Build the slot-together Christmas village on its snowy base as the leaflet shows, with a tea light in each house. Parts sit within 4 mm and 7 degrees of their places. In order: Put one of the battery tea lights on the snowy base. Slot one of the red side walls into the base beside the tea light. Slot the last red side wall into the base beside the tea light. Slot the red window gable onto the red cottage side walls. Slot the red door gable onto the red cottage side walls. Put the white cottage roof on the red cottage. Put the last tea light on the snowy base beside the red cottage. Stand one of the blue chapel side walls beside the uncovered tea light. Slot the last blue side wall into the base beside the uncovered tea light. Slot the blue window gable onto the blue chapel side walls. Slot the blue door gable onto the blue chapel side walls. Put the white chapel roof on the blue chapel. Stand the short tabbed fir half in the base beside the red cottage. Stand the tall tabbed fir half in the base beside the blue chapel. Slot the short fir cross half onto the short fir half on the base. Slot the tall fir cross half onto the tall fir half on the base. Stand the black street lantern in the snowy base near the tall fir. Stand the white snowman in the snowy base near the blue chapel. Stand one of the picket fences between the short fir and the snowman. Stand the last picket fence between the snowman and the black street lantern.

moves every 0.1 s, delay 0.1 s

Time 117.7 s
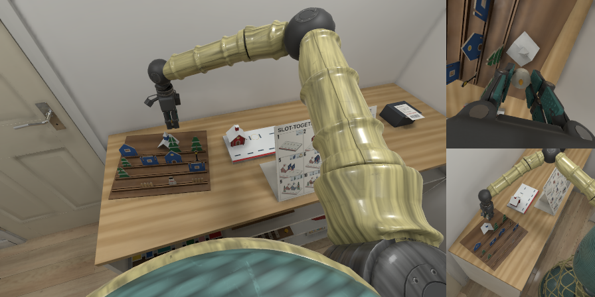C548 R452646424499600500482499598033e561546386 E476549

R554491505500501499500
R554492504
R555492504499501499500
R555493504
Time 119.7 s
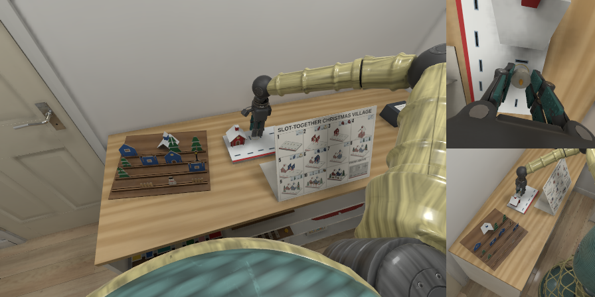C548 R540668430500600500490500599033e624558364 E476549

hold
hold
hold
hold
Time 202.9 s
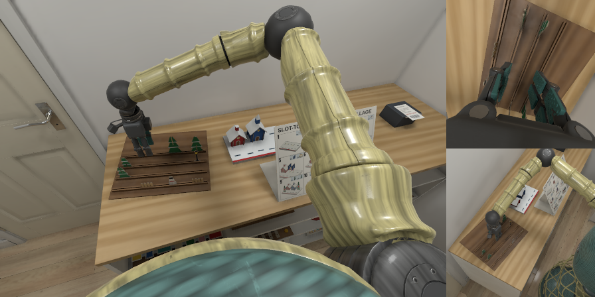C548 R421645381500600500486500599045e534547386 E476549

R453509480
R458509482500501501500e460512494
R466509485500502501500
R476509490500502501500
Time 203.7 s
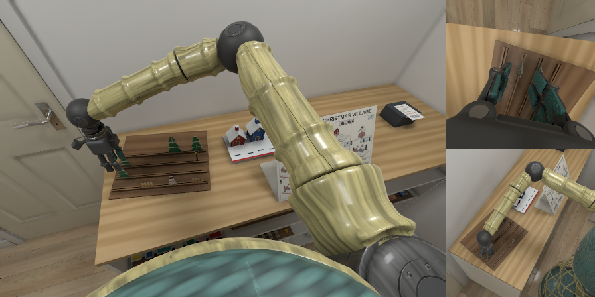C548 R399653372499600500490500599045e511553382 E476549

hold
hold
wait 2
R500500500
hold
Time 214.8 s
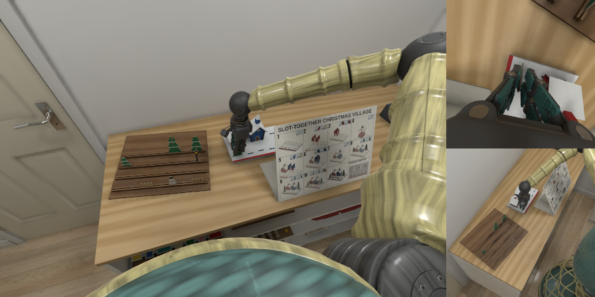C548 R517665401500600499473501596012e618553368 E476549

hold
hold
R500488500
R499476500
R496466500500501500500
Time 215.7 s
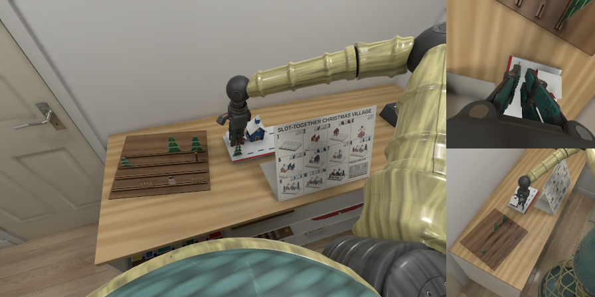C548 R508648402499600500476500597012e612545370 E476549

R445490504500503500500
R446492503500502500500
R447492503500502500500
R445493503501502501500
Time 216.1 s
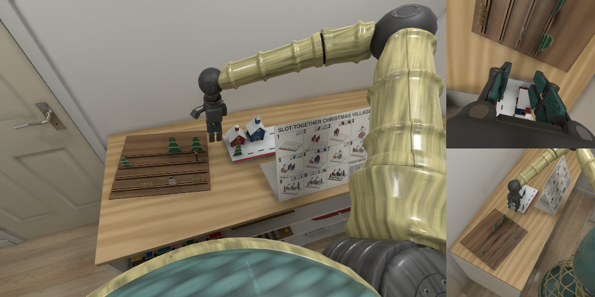C548 R485644404500600499480501598045e590541378 E476549

R445494503501503501500
R446495503500503501500
R448495503500502501500
R454498503501502501500
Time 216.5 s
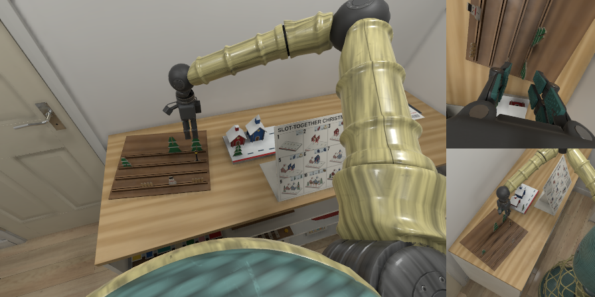C548 R462642405500600499484501599045e568540383 E476549

R461500502501503501500e464506506
R472503502500503501500
R482506501500503501500
R492508500
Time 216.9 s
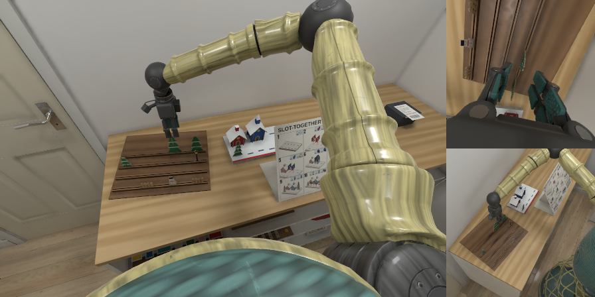C548 R447642406500600499488501599045e556542385 E476549

R498507500
R500504500
hold
hold
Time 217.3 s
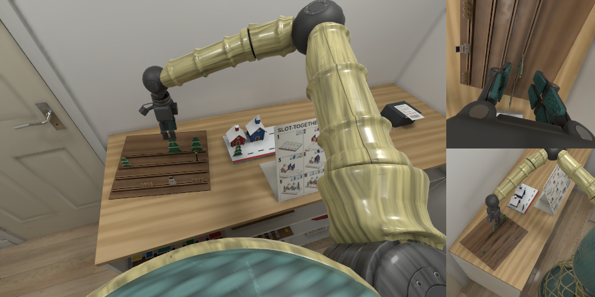C548 R446645406499600500490500599045e556543386 E476549

hold
hold
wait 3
R500511500500500500472
R500521500
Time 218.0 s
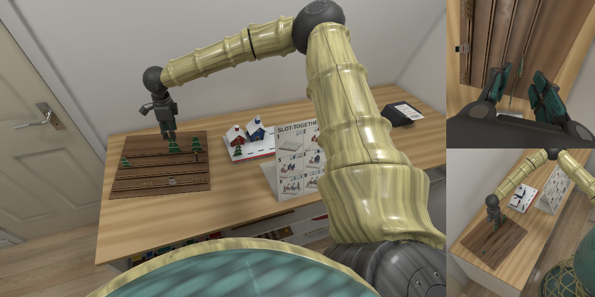C548 R446646406499600500490500599043e555544386 E476549

R500526499
R500524499
R500519499
R500512499
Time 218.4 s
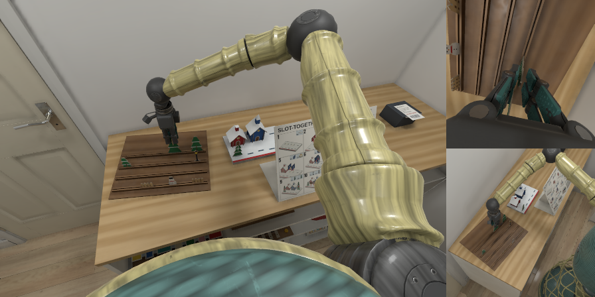C548 R446657406499600499490501599017e553549387 E476549

R499506500
hold
hold
R500499499500500500483
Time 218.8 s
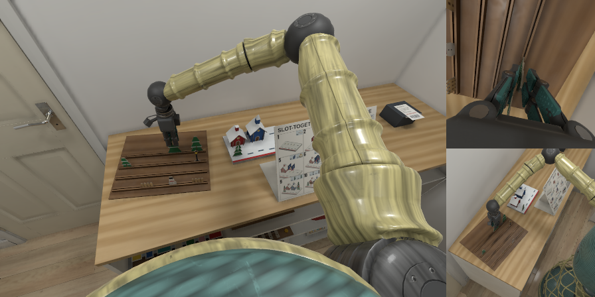C548 R446658406499600500490500599017e553550387 E476549

hold
hold
hold
R500499500
R500494500
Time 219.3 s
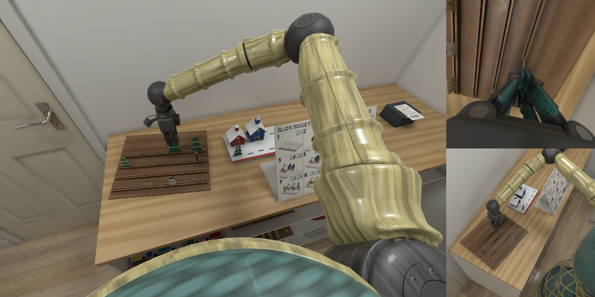C548 R446658406499600499490500599002e553550387 E476549

R500487500
R500479500
R500475499
R500476499
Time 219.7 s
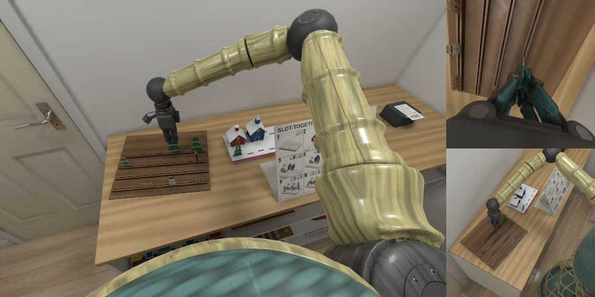C548 R446652406499600500490500599002e555545386 E476549

R499479500500500499500
R499488500
hold
hold
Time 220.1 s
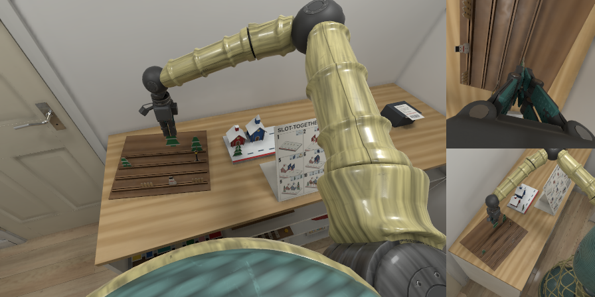C548 R446645406500600500490500599002e555542386 E476549

hold
R503489501501500501500
R507478502502499501500
R519469504503498501500
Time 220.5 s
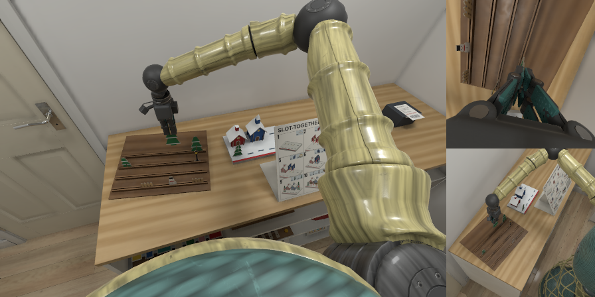C548 R447640407499600501489499599002e558540385 E476549

R532468506503498501500
R541470509503498502500
R546475509502498501500
R549479510502499501500
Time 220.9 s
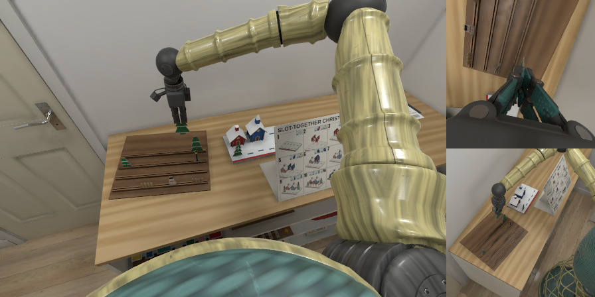C548 R464628410496600506486494599002e576534380 E476549

R550482510502499500500e551499485
R551484510502499500500e550503484
R551486511501499500500
R551487511501499500500
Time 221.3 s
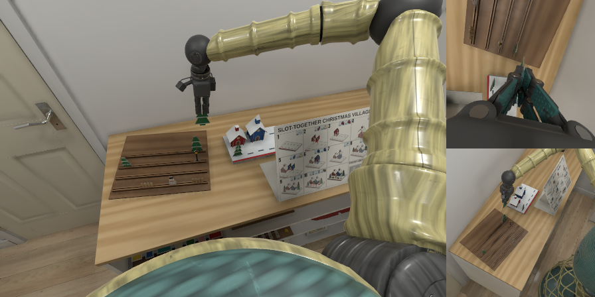C548 R486621414494599509484490598002e599534373 E476549

R551488511501499500500
R551489511502499500500
R552490511502499500500
R552490511502499500500
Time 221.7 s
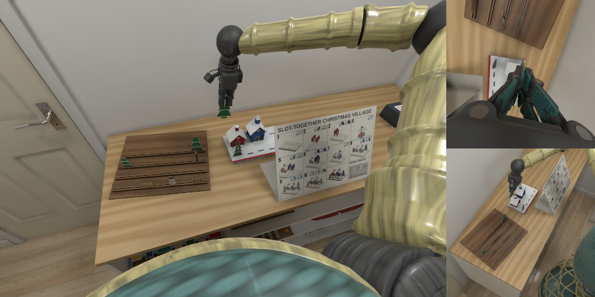C548 R511615420493599512483487598002e619537363 E476549

R552491510502499500500
R552494510503498500500e540520474
R552498511503498501500
R552504511503499501500
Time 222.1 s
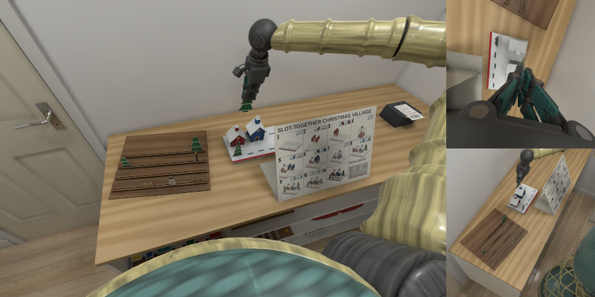C548 R531614424491598515481484597002e637545351 E476549

R551509511503499501500
R548517510503498500500
R544524509504498500500
R537534508504498501500
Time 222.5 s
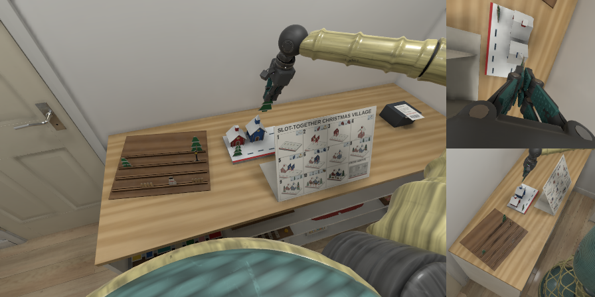C548 R552621429489598519479479595002e649555340 E476549

R530541506504498501500
R521547504504498501500
R513548502504498501500
R507542501
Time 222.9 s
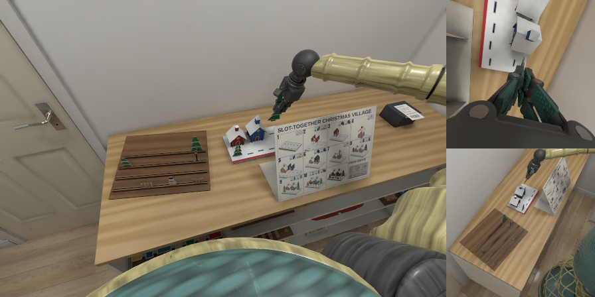C548 R562641431487596524476474593002e654563335 E476549

R503535500502499501500
R500526499
R499517499501500500500
R499511499
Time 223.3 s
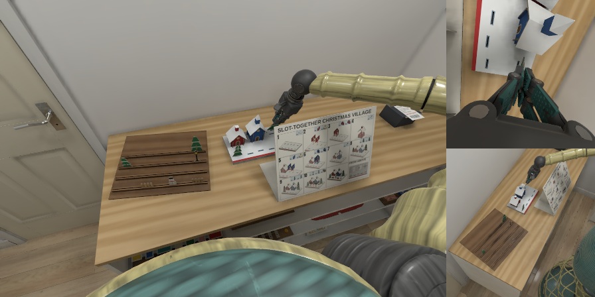C548 R563653431486596525475472593002e654565336 E476549

R499507499
R499503499
hold
hold
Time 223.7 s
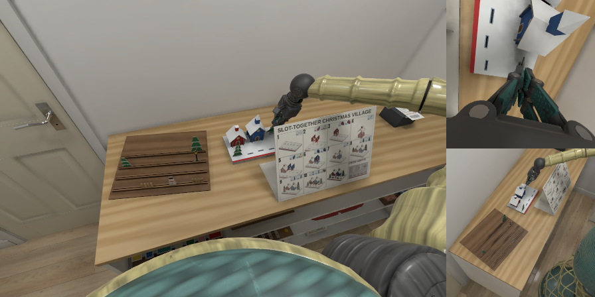C548 R563655431486596526475472593002e654565336 E476549

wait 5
R498503500
R498506500501499499500
R498506499
R499503498
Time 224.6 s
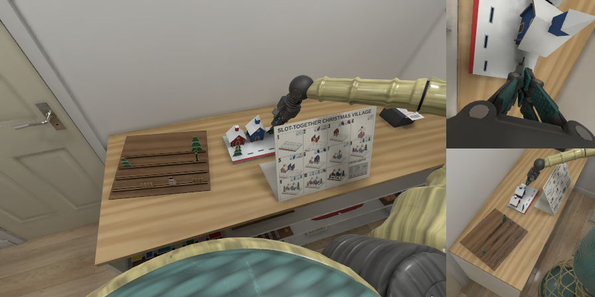C548 R563657431487596526474471592002e653565337 E476549

R500503497
R500503496
R501503494
R501502494
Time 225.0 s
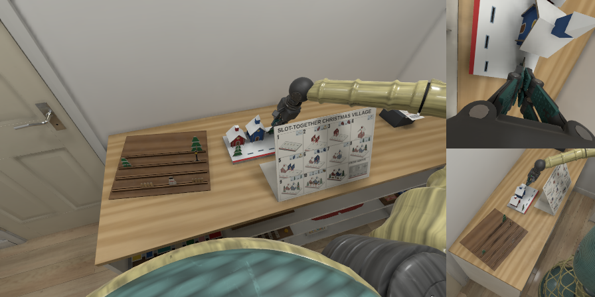C548 R563657430487595528474469592002e654565335 E476549

R500501498494500499500
R498500504490500498500e487495517
R498499509488500496500e481490523
R499500511488500496500
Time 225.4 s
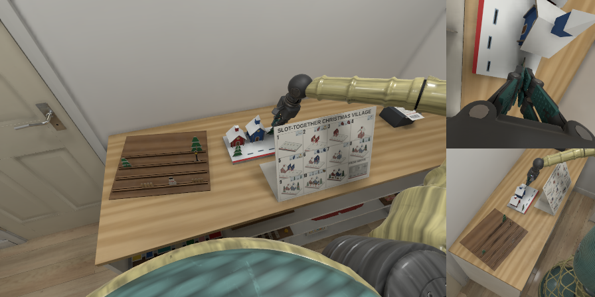C548 R563657432490598515473483595002e650563341 E476549

R500500511489500497500
R499500510491500497500
R497501508494500495500
R494502505496500493500
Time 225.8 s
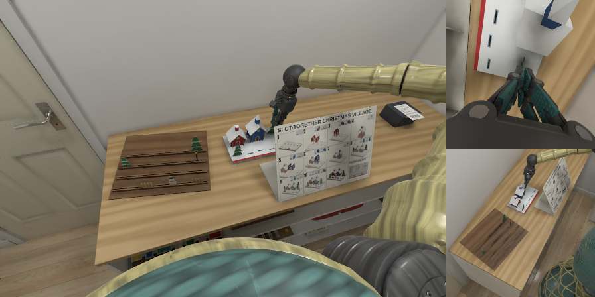C548 R562657436494600502473497596002e641559350 E476549

R493504503497500493500
R494504502498500495500
hold
hold
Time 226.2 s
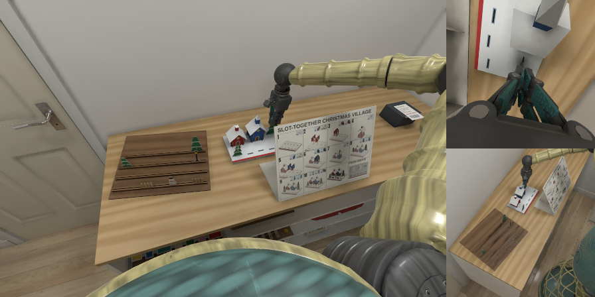C548 R561658437500600499473501596002e636557355 E476549

R499503499
hold
R498502499500500500514
R499502500500500500506
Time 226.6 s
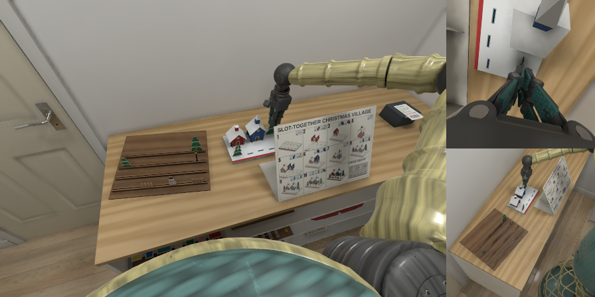C548 R561658436500600499473501596006e636557355 E476549

R499502500
hold
hold
hold
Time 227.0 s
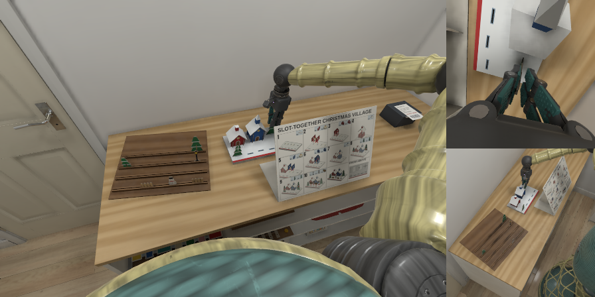C548 R560659436500600499473501596012e635557355 E476549

hold
hold
hold
hold
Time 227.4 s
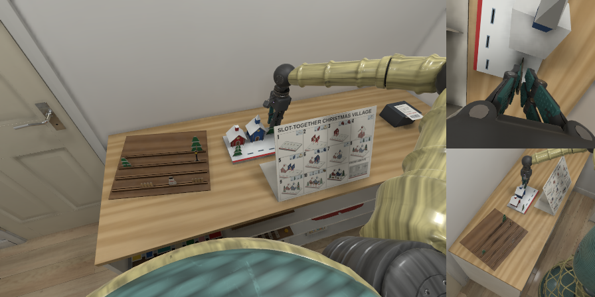C548 R560659436500600499473501596012e635557355 E476549

hold
R500488499
R499476499
R497464499500501500500
R492458498
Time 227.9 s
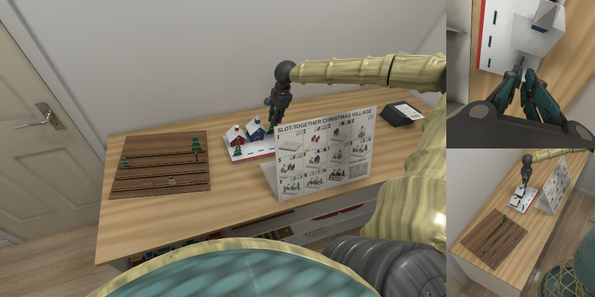C548 R560650436500600499473501596012e637554353 E476549

R479459494500502500500
R465465489500502500500
R455475486500502500500
R451484484500502500500
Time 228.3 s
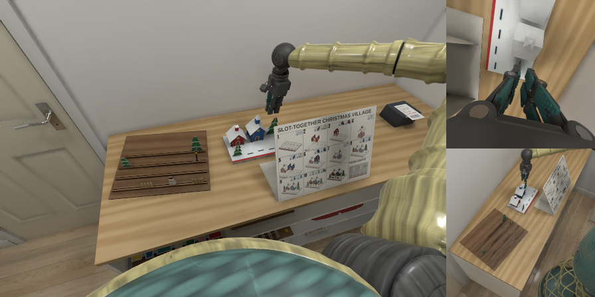C548 R550636433499600500475500597012e634548355 E476549

R449490484500502500500
R448493484500502500533e472489519
R448497484e471491519
R448499483499501500500e469491519
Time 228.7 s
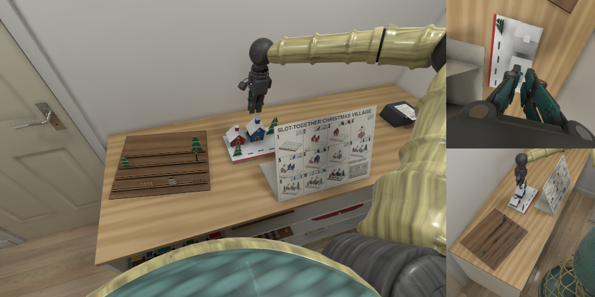C548 R528632426500600500478500598020e622543363 E476549

R448501483
R448502483500501501500
R448503483
R448504483500501501500
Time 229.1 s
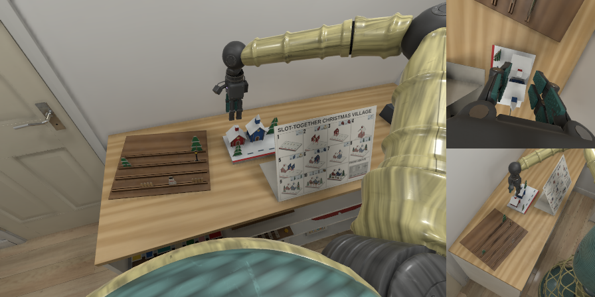C548 R506632419500600499480501598045e606538371 E476549

R448505484
R448505484500501501500
R449505484
R449506483500501500500
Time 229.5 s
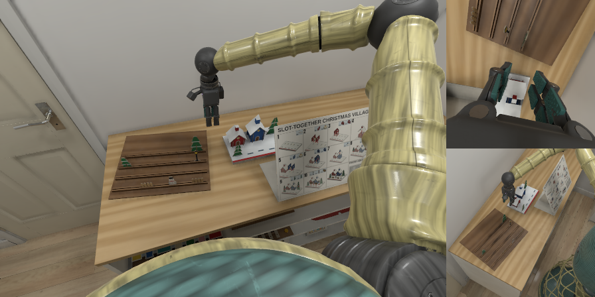C548 R483635412500600499481501598045e587536378 E476549

R448506483e455502513
R448506484501501501500e456502511
R449506484e454502509
R449506483500501501500
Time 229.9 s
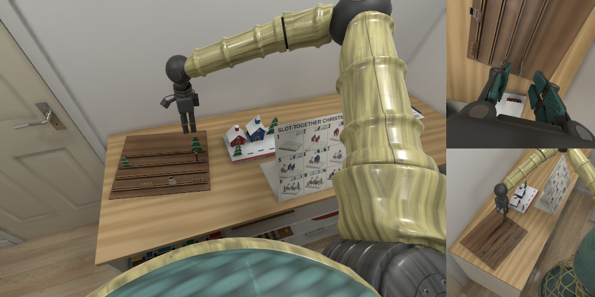C548 R458638405500600500482500598045e567536383 E476549

R449507483
R448507484500501501500
R449507484
R449508484501501500500
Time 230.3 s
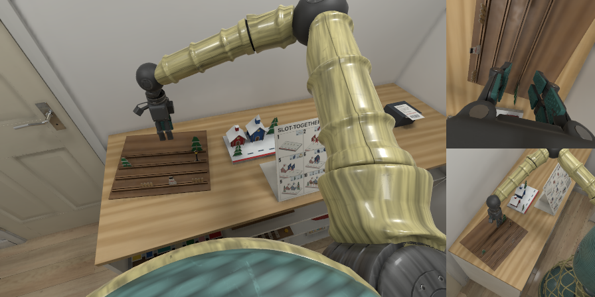C548 R439640399500600499484501599045e546538384 E476549

R449509484501502500500
R449511483
R451512484500501501500
R453512485500501501500
